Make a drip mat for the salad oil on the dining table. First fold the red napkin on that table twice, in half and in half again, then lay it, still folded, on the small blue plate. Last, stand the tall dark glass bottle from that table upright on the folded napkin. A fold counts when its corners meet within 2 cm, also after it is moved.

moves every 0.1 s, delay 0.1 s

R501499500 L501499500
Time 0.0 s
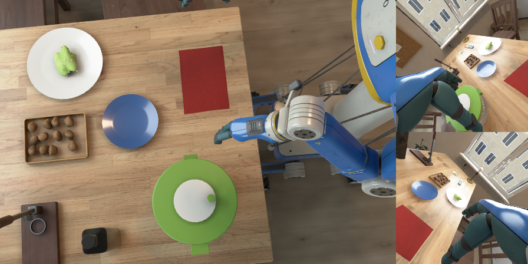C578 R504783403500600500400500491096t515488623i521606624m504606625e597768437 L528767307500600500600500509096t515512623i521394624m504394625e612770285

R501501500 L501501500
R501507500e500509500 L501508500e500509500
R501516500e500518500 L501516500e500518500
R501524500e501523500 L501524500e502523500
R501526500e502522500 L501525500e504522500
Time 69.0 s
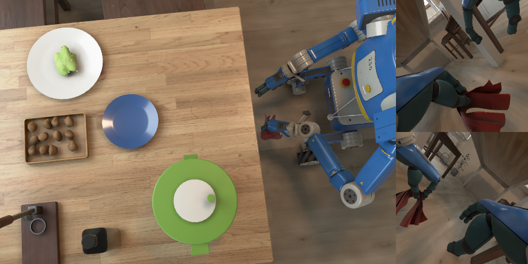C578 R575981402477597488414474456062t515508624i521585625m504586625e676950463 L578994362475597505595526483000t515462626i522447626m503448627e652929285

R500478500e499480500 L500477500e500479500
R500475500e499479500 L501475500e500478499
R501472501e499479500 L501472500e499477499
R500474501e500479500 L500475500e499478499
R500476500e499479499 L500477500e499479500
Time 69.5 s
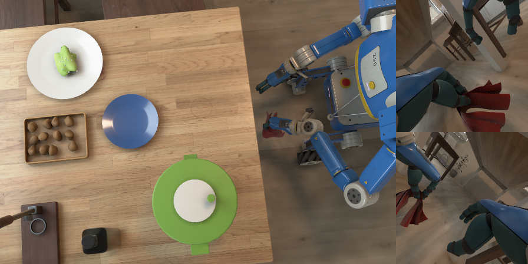C578 R575968402477597488414474456062t515508624i521585625m504586625e676939463 L578981362475597504595526483000t515462626i522447626m503448627e651919284

R500478500e499479499 L500478501e500480501
R500477500e500479500 L500477501e500479501
R501477500e500478500 L501477500e500479500
R501479500e500479500 L501479500e500479500
R501478500e500479500 L500478500e500479500
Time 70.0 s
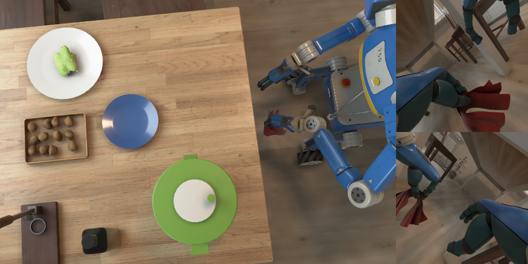C578 R575957402477597488414474456062t515508624i521585625m504586625e676928463 L578970362475597504595526483000t515462626i522447626m503448627e651908284

R500479500e500479500 L500479500e500480501
R500477500e499479500 L500477500e500479500
R500477500e499479500 L501477500e500479500
R500478500e500479500 L500478500e499479500
R500479501e500479500 L500479500e500479501
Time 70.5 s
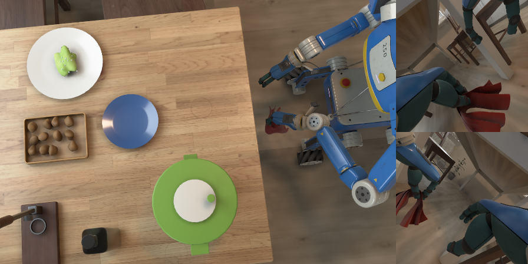C578 R575946402477597488414474456062t515508624i521585625m504586625e675917463 L578959362475597504595526483000t515462626i522447626m503448627e651897284

R501479501e500479500 L500479501e500479501
R501478500e500478500 L501478501e500479501
R501476500e500478500 L501476500e500478500
R500477500e499478499 L500476500e500478500
R500478500e500479499 L500477500e500478500
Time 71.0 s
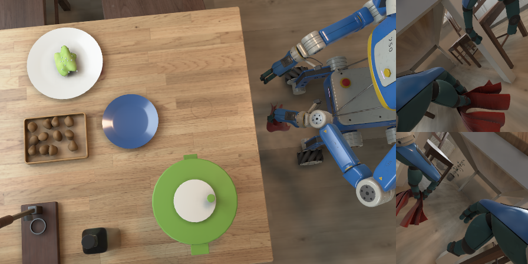C578 R575935402477597488414474456062t515508624i521585625m504586625e676906463 L578948362475597504595526483000t515462626i522447626m503448627e651886284

R500478500e499478500 L500478500e500479500
R501476500e499479500 L501477500e500478500
R501476500e499478500 L501477500e500478500
R501478500e500478500 L501478500e499478500
R500478501e500479500 L500477500e499478500
